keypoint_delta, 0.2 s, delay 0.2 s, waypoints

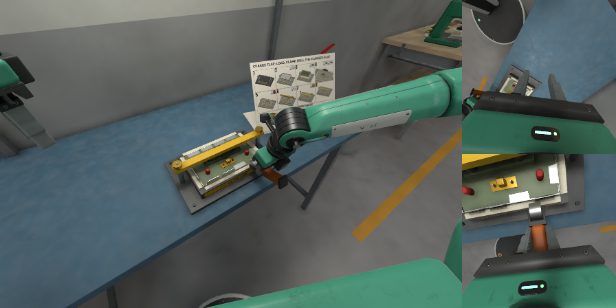R 105 452 381, -16 96 24, 83 0 55, 28. L -322 194 237, 0 100 0, -86 0 51, 41. Base. Head -10 45. Camera 1396, 0 71 70, 100 0 0

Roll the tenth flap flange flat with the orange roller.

R494498510523500516477500486 L500500500500500499500499499 B499500500 E500500
